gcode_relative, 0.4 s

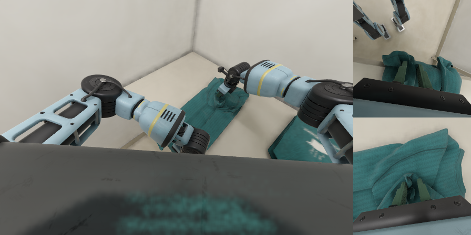R 672 -230 835, 29 6 -95, 73 -66 18, 28. L 274 -3 818, 1 22 -98, 66 73 17, 27. Base. Camera 143 5 1371, 53 4 -85, 7 -100 0

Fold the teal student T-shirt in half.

T1 G91 G1 X-0.2 Y0.1 Z17.2 A0.0 B0.0 C0.0 S31.8
T2 G91 G1 X1.0 Y0.4 Z21.2 A-0.9 B0.5 C3.1 S32.7
